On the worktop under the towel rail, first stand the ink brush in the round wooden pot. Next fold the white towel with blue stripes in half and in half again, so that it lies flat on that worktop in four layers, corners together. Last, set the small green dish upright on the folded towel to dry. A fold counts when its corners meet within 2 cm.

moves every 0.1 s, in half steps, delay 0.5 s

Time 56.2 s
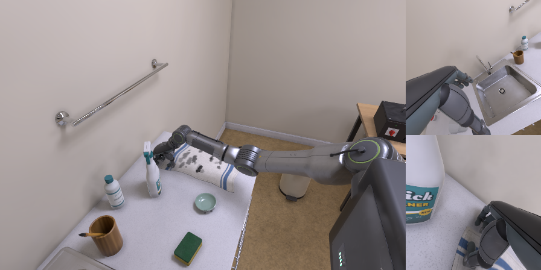C536 R445706461500600500405500530027t519524627i520587629m507552588r488548579l474547571e546655418 L463577226500600500594500465114t518513647i525376648m505376649r485375645l467377622e545523152

Rt501503500i501495500
Rt501503500i501495500
Rt500503500i500495500
Ri500495500
Rt500503500i500495500
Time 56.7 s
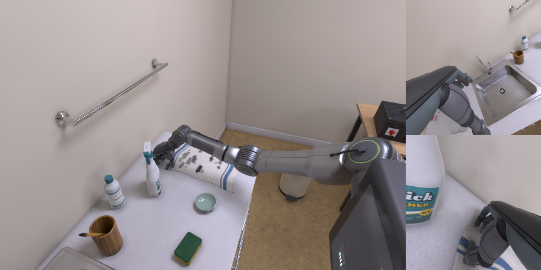C536 R445706461500600500405500530022t519527628i520584629m507552588r488548579l474547571e546655418 L463577226500600500594500465114t518513647i525376648m505376649r485375645l467377622e546523152

Rt500503500i500495500
Rt501504500i501495500
Ri501495500
Rt500503500i500495500
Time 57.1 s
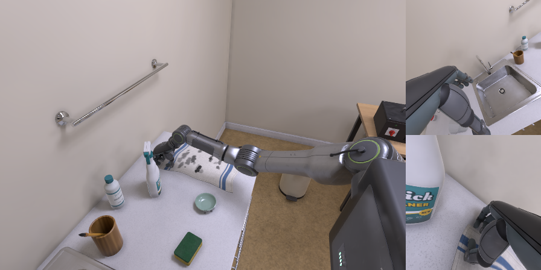C536 R445706461500600500405500530015t520531628i521578629m507552588r488548579l474547571e546655418 L463577226500600500594500465114t518513647i525376648m505376649r485375645l467377622e546523152

Rt500503500i500495500
Rt500503500i500496500
Rt500503500i500495500
Rt500504500i501495500
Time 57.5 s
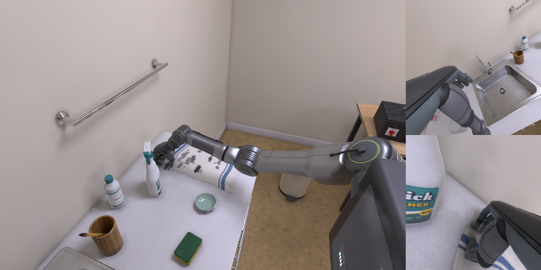C536 R445706461500600500405500530009t520535628i521573629m507551588r488548579l474547571e546655418 L463577226500600500594500465114t518513647i525376648m505376649r485375645l467377622e546523152

Rt500504500
Rt500504500i501496500
Rt500504501i500496500
Rt500504501i500496500
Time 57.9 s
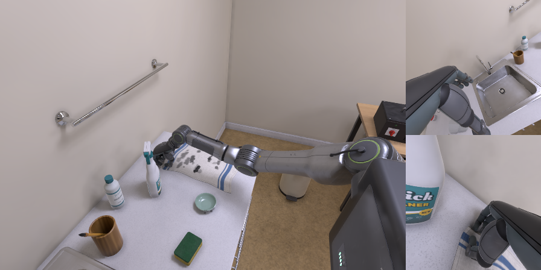C536 R445706461500600500405500530003t521538627i522568629m507551588r488548579l474547571e546655418 L463577226500600500594500465114t518513647i525376648m505376649r485375645l467377622e546523152

Rt500504500i500496499
Rt500502499i500498499
Rt501505497i501494497m501500498r500501498l501500498
Rt501509496i502491495m501500496r500500496l501500497
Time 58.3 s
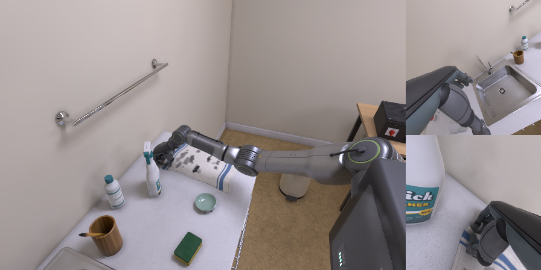C536 R445706461500600500405500530000t521543627i523563629m507551588r488548579l474547571e546655418 L463577226500600500594500465114t518513647i525376648m505376649r485375645l467377622e546523152

Rt501510495i502490494
Rm500500496r500500496l501500497
Rm500500496r500500497l501501497
Ri502491495m500500496r500500497
Rm500500496r500501497l500500497
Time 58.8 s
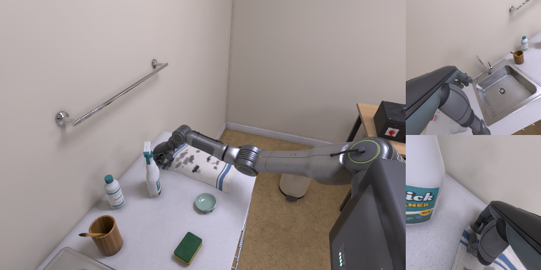C536 R445706461500600500405500530000t521544628i522562630m508551587r488548577l475547570e546655418 L463577226500600500594500465114t518513647i525376648m505376649r485375645l467377622e545523152

Rm500500496r500501497l500500497
Rm500500496r500501497
Rm500501497r499501497l500501498
R505496499l500501498
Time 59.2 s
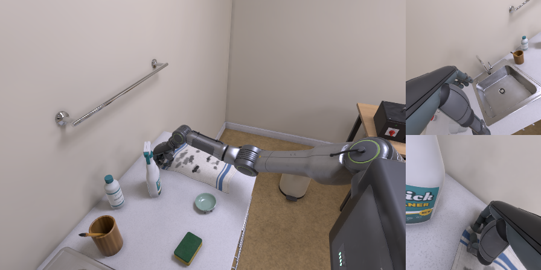C536 R445706461500600500405500530000t521545628i523561630m508552582r489548573l475547566e546655418 L463577226500600500594500465114t518513647i525376648m505376649r485375645l467377622e546523152

R509488496m500502498r499501498
R513474494501500503500r500502498l500501499
R520458491500500504500l500501499
R526446488500500507500r500502499
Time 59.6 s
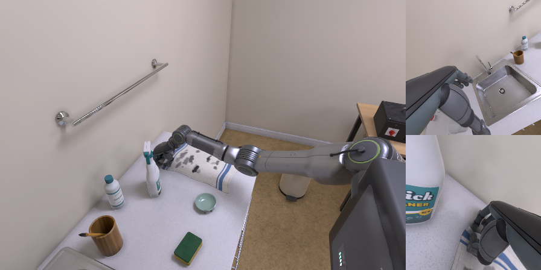C536 R445706461500600500405500530000t521545627i525561630m508552577r489548569l475548563e546655418 L463577226500600500594500465114t518513647i525376648m505376649r485375645l467377622e546523152

R534440486500500507500
R532448486500500507500
R528460489500500504500
R516476493
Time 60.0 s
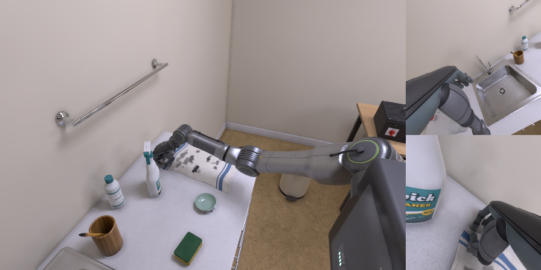C536 R446704461499600500405499530000t521545628i525561630m508554574r488550567l474549561e548656418 L463577227500600500594500465114t518513647i525376648m505376649r485375645l467377622e546523152

R509488496499500502500
hold
hold
hold
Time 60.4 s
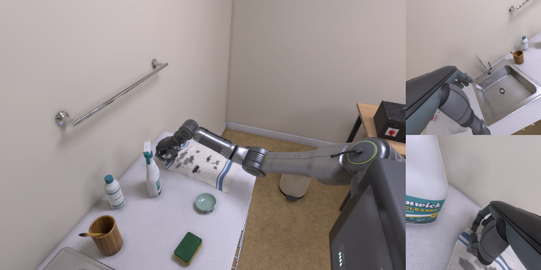C536 R450695459495600501405495531000t520545628i525561630m508554574r488551566l474550561e555660421 L463577226500600500593500465114t518513647i525376648m505376649r485375645l467377622e545523152

hold
hold
R512488496501500503500
R524476491501500505500
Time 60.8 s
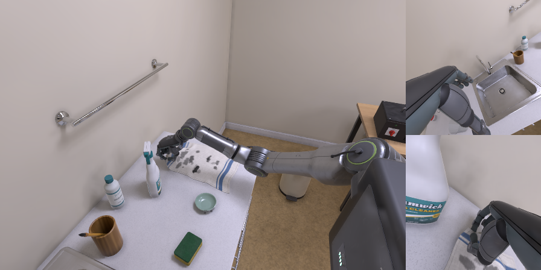C536 R452692458494600501405494531000t520545627i525561630m508554574r488551566l474550561e558661422 L463577227500600500594500465114t518513647i525376648m505376649r485375645l467377622e546523152

R546458481501502510500
R565448469501502514500
R584444461502502520500
R594448456501500522500
R602458454502500524500
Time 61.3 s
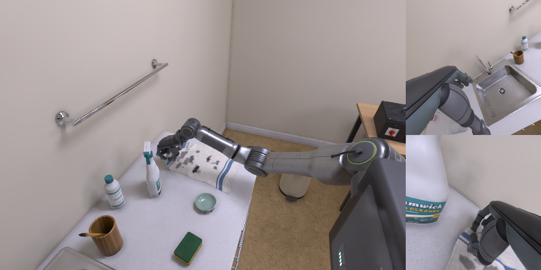C536 R452692458493600501405494531000t520545627i525561630m508554574r488551566l474550561e558661422 L463577227500600500594500465114t518513647i525376648m505376649r485375645l467377622e546523152

R604466450502500524500
R608478448502500524500
R608488448502498524500
R611500447502498524500
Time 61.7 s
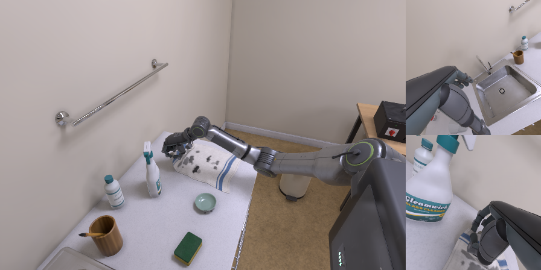C536 R462684453485599502406485532000t520545627i525561630m508554574r488551566l474550561e571666426 L463577227500600500593500465114t518513647i525376648m505376649r485375645l467377622e545523152

R610508449502498524500
R610520449502498524500
R607530450502498524500
R600540453502498524500
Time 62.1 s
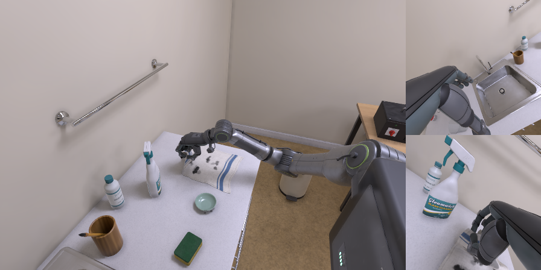C536 R479677445471595505410471532000t520545627i525561630m508554574r488551566l474550561e595670429 L463577227500600500594500465114t518513647i525376648m505376649r485375645l467377622e545523152

R591544457503500523500
R570542465501500517500
R549532476502500513500
R526520488
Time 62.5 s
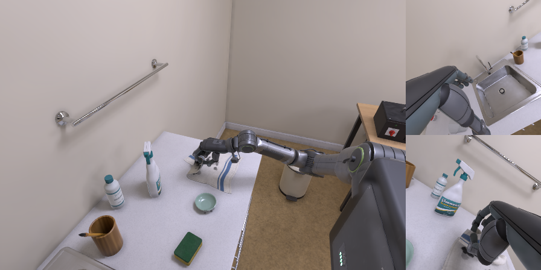C536 R497678437457590506415457530000t520545627i525561630m508554574r488551566l474550561e623671429 L464577227500600500594500465114t518513647i525376648m505376649r485375645l467377622e545523152

hold
hold
R503498499
hold
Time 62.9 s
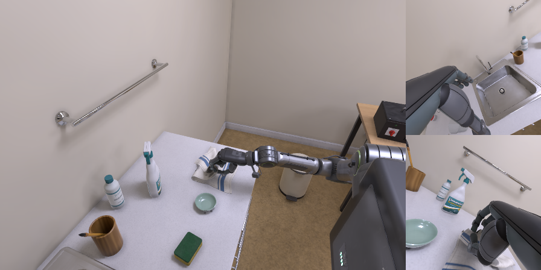C536 R512685429445583508421446529000t520545627i525561630m508554574r488551566l474550561e646672419 L464577227500600500594500465114t518513647i525376648m505376649r485375645l467377622e545522153

hold
R509504496
R516512493501500503500
R528524489501500505500
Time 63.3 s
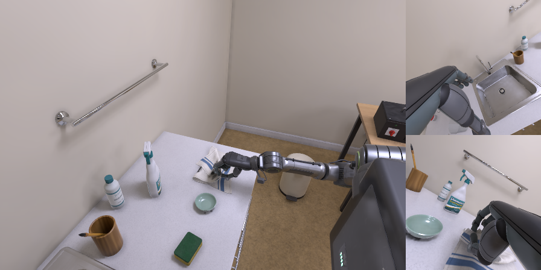C536 R515687428443582508423443529000t520545627i525561630m508554574r488551566l474550561e650674415 L463577227500600500594500465114t518513647i525376648m505376649r485375645l467377622e545522153

R534534486502500508500
R538544483
R534546486500500507500
R526540488
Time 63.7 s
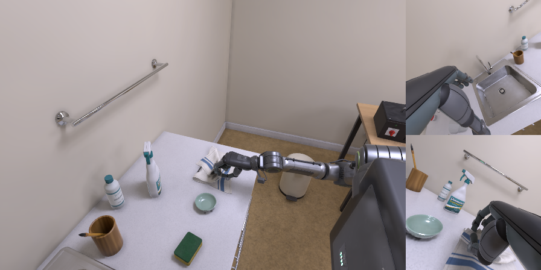C536 R516687428443582508423443529000t520545627i525561630m508554574r488551566l474550561e651673416 L464577227500600500594500465114t518513647i525376648m505376649r485375645l467377622e545522153

R519530492500500504500
R509516496
R505508499
hold
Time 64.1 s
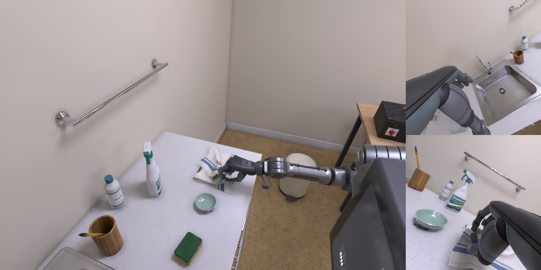C536 R521693426440580509425440528000t520545627i525561630m508554574r488551566l474550561e657675409 L464577226500600500594500465114t518513647i525376648m505376649r485375645l467377622e545522153

hold
hold
R505496499
R509496496
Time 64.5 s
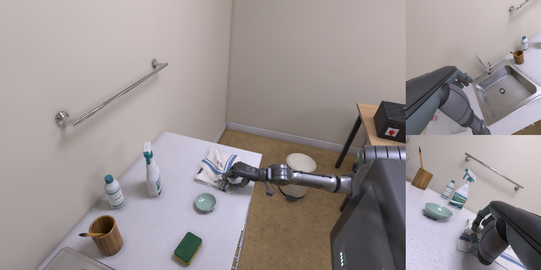C536 R524699424438578509427438528000t520545627i525561630m508554574r488551566l474550561e661678402 L463577226500600500594500465114t518513647i525376648m505376649r485375645l467377622e545522153

R512496496
R513498494
hold
R507498497 L503498499
R503498499
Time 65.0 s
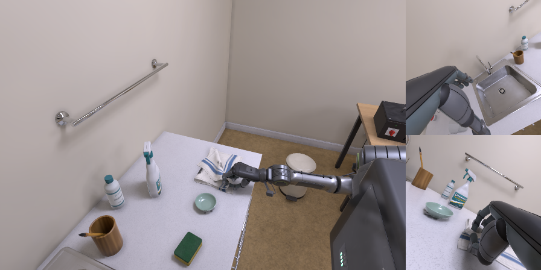C536 R524699424438578509426438528000t520545627i525561630m508554574r488551566l474550561e661678402 L463577226500600500594500465114t518513647i525376648m505376649r485375645l467377622e545522153

hold
hold
hold
R503496499t502507497i500494496m500499501r500500501l500500501
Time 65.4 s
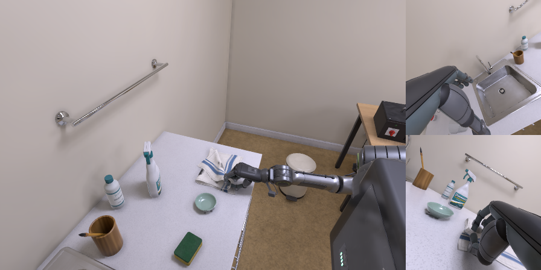C536 R526699423438578509426439528000t520545627i525561630m508554574r488551566l474550561e663677401 L464577226500600500594500465114t518513647i525376648m505376649r485375645l467377622e545522153

R504496498t500496500i498506499m500499506r500499502l501498503
R507492497t500484501i497520501m499498512r500499506l501499505
R509490496t499479501i496524500m499500509r500498507l501498506
R515488495i496520500m500500507
R517486494t500492500m500500504
R523482493501500498500i499503500r500500502l500500502
R526474492r500500502l500500502
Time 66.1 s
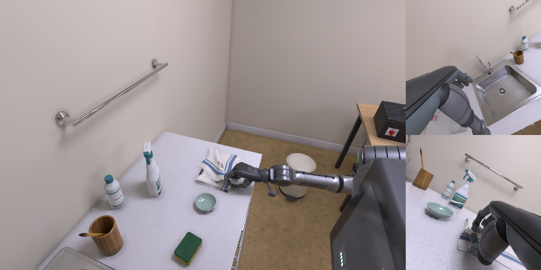C536 R526699423438578509426439528000t520545627i524562629m508553576r488551568l474549562e663676402 L463577227500600500594500465114t518513647i525376648m505376649r485375645l467377622e546522153

R525456497499500490500r500500502
R519440507499500483500r500500502l501500502
R509434528497500477500
R499440548498498473500r500499502
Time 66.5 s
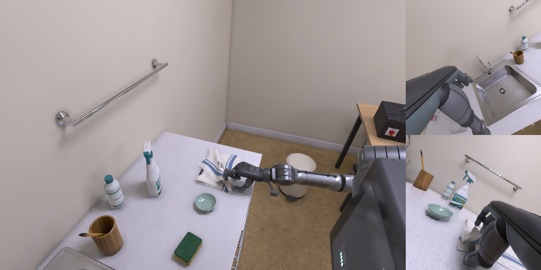C536 R528697423438578509426439528027t519525628i519587629m507552587r488549574l474547568e665675402 L463577227500600500594500465114t518513647i525376648m505376649r485375645l467377622e546522153

R492450568498494473500
R487460585500490472500
R482470601501488475500
R481476605501488475500
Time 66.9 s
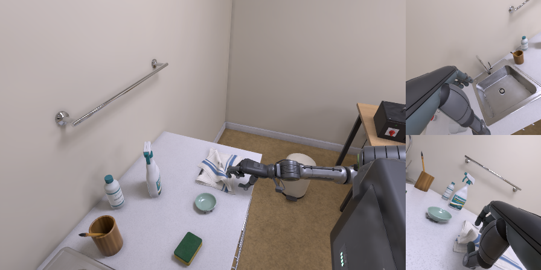C536 R532691422442581508423442529028t520524628i519587629m507552588r488549577l474547570e669666410 L464577226500600500594500465114t518513647i525376648m505376649r485375645l467377622e546522153

R482478604500488477500
R484478597502488478500
R483480599502488478500
R482480604502488478500
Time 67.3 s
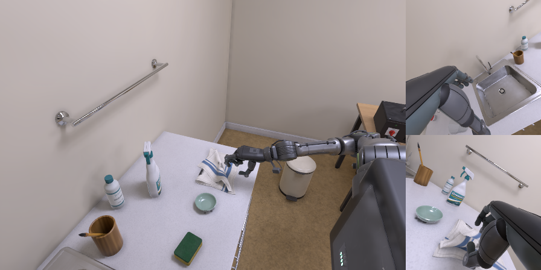C536 R532682433456590506414456527028t520524628i519587629m507552588r488548579l475547571e663642433 L463577227500600500594500465114t518513647i525376648m505376649r485375645l467377622e545522153

R481480603500486477500
R485482584501488479500
R488486558501490487500
R494490529502496492500
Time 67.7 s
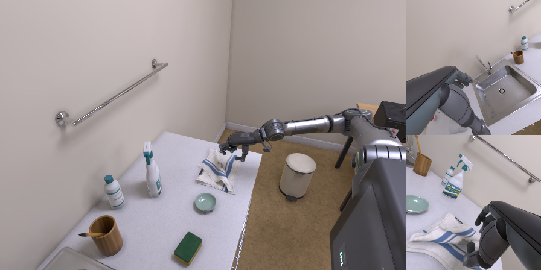C536 R529679451469595503407469520028t520524628i519587629m507552588r488548579l475547571e654625445 L464577227500600500594500465114t518513647i525376648m505376649r485375645l467377622e546522153

R498494511
hold
hold
hold
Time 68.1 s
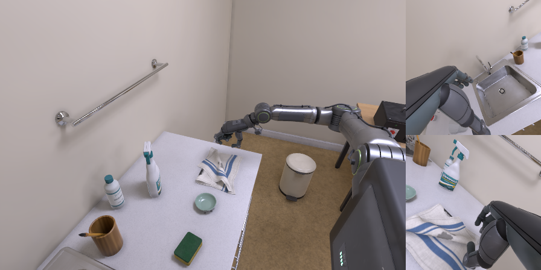C536 R526676469483599501402483512028t520524628i519587629m507552588r488548579l475547571e643625449 L464577227500600500594500465114t518513647i525376648m505376649r485375645l467377622e546522153

hold
hold
hold
hold
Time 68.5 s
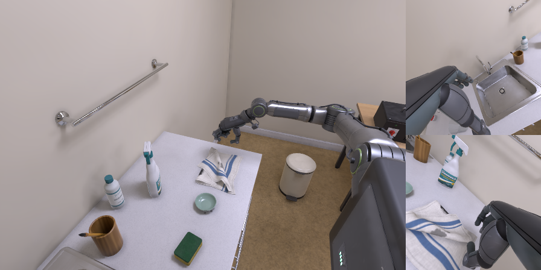C536 R525676473486599501401486510028t520524628i519587629m507552588r488548579l475547571e640626450 L464577227500600500594500465114t518513647i525376648m505376649r485375645l467377622e546522153

R489504491499500495500
R474514482497500489500
R448532469497502477500
R427546459498504468500
R411558449496506460500
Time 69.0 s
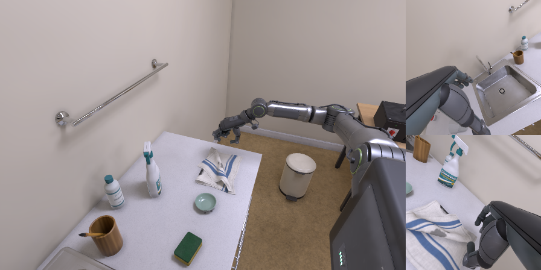C536 R525676473486599502401486510028t520524628i519587629m507552588r488548579l475547571e640626450 L464577227500600500594500465114t518513647i525376648m505376649r485375645l467377622e546522153

R408562447495506457500
R420564455496504460500
R435564464496504463500
R456560476499502471500
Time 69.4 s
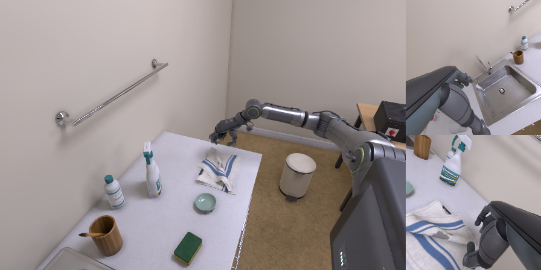C536 R520680470495600500401495511028t520524628i519587629m507552588r488548579l475547571e633634449 L464577227500600500594500465114t518513647i525376648m505376649r485375645l467377622e546522153

R473552484499502478500
R488542493
R496532495
R501524498501500498500
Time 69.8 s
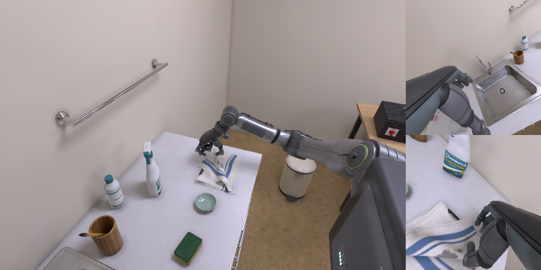C536 R506691462518598497403519514028t520524628i519587629m507552588r488548579l475547571e603655442 L463577227500600500594500465114t518513647i525376648m505376649r485375645l467377622e546522153

R501516498
hold
hold
hold
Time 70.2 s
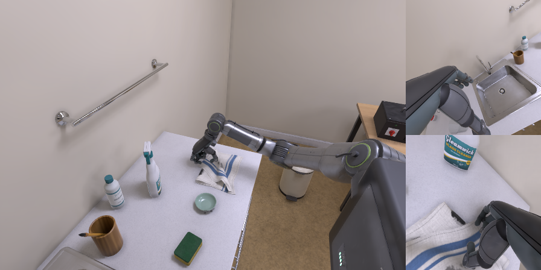C536 R501700459530595495406531515028t520524628i519587629m507552588r488548579l475547571e587662434 L463577227500600500594500465114t518513647i525376648m505376649r485375645l467377622e546523152

hold
Ri500501500
hold
R503498502
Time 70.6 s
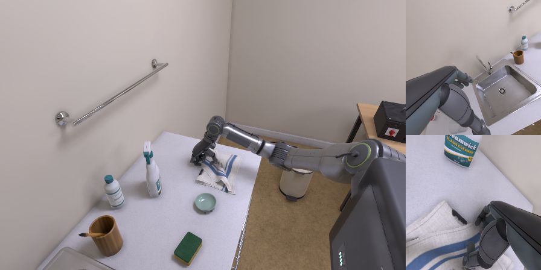C536 R501703459531595495406531515027t520524628i519587629m507552588r488548579l475547571e586664433 L463577227500600500594500465114t518513647i525376648m505376649r485375645l467377622e546522152

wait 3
R497500501
R493500503
R484498507
R478498510
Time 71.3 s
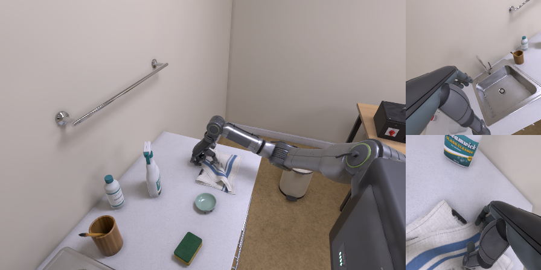C536 R501703460531595495406531515028t520524628i519588629m507552588r488548579l475547571e586664433 L463577227500600500594500465114t518513647i525376648m505376649r485375645l467377622e546522153

R474498512i500501501
R474498512
R478498510
R483498509i499501501
hold
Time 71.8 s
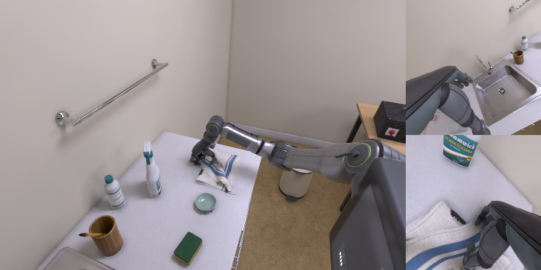C536 R500703460531595495406531515027t520524628i520587629m507552588r488548579l475547571e585663433 L464577227500600500594500465114t518513647i525376648m505376649r485375645l467377622e546522153

hold
hold
hold
R501494498
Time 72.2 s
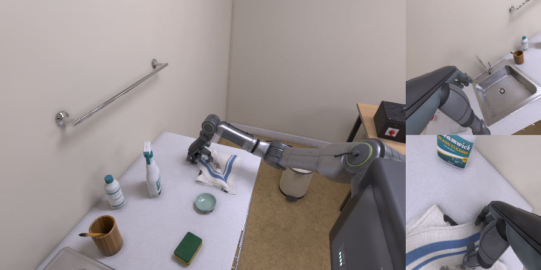C536 R495703462531595495406531515028t520524628i520587629m507552588r488548579l475547571e579662432 L463577227500600500594500465114t518513647i525376648m505376649r485375645l467377622e546522153

R500486500i500501500
R497476501500498504500
R492470502501498510500i500500499
R483474501502496520500
R477482503504496528500
R475490503504496528500
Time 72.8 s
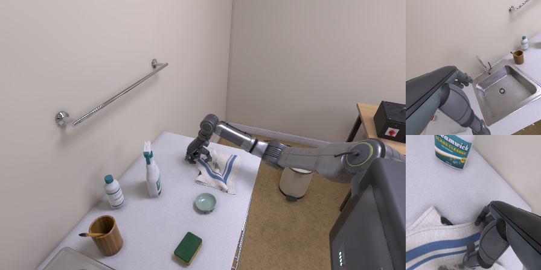C536 R494703463531595495406531515028t520524628i519588630m507552588r488548579l475547571e578661432 L463577227500600500594500465114t518513647i525376648m505376649r485375645l467377622e546522152

R480494502505496524500
R488498500502498515500
hold
R500498500
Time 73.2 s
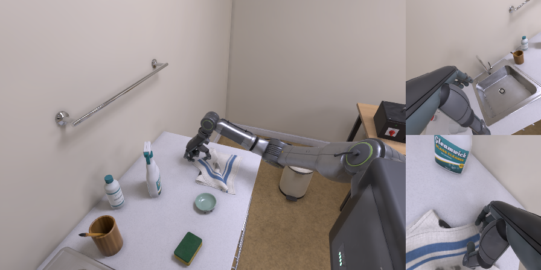C536 R492699463526597496404526514028t520524628i519588629m507552588r488548579l475547571e579660434 L463577227500600500594500465114t518513647i525376648m505376649r485375645l467377622e546522152

hold
hold
R500504500501498503500
R498512503501496505500
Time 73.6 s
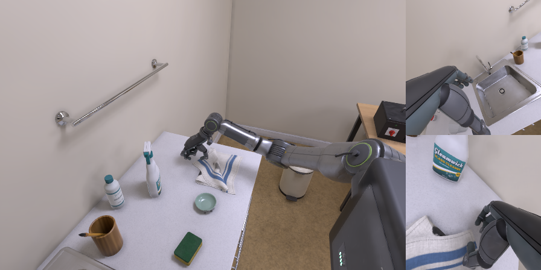C536 R488698464512599499401512512028t520524628i519588629m507552588r488548579l475547571e583661434 L463577227500600500594500465114t518513647i525376648m505376649r485375645l467377622e546522152

R494522506499494509500
R493528508501492510500
R494530506501494510500
R498528503
